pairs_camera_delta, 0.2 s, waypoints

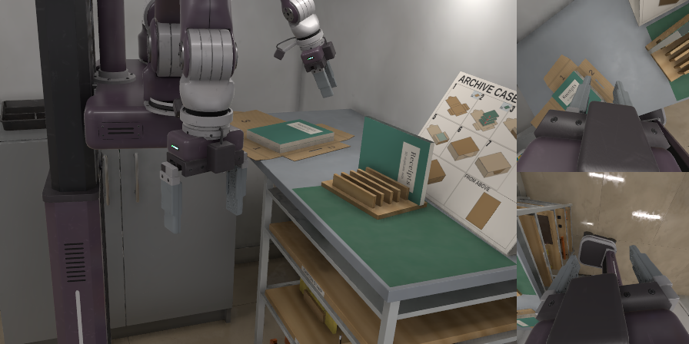R -76 58 826, -5 93 37, -78 20 -60, 94. L 184 -220 1519, 39 81 44, -27 55 -79, 43. Base. Camera 552, 5 -92 -38

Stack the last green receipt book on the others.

R: position x=+0 y=+0 z=+0 | L: position x=+21 y=+9 z=-33 rotation rx=+6.3 ry=+6.3 rz=+4.0 grip=+3 | base forward=+0 left=+0 turn_left=+0.0
